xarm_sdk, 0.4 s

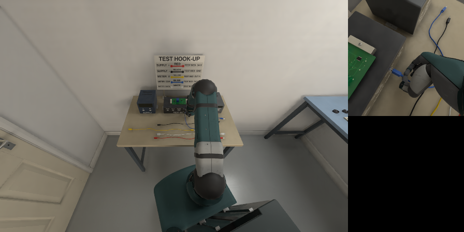R 639 -187 42, 50 44 -74, -27 -74 -62, 0, tips 18 36 106, 19 53 108, 7 43 72. Base. Head -20 50. Camera 13 147 840, 61 -22 -76, -34 -94 0
arm.set_servo_cartesian([639.1, -187.0, 41.6, -140.2, -14.6, -31.9])
arm.set_gripper_position(0)
arm.move_thumb(17.6, 36.2, 106.3)
arm.move_index(18.9, 52.9, 107.7)
arm.move_middle(6.6, 43.4, 71.7)
base.move(0.0, 0.0, 0.0)
head.move(-19.9, 49.6)

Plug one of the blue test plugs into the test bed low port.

arm.set_servo_cartesian([654.4, -192.6, 41.9, -140.2, -14.6, -31.9])
arm.set_gripper_position(2)
arm.move_thumb(19.6, 52.2, 96.3)
arm.move_index(22.0, 37.7, 97.9)
arm.move_middle(6.6, 43.4, 67.0)
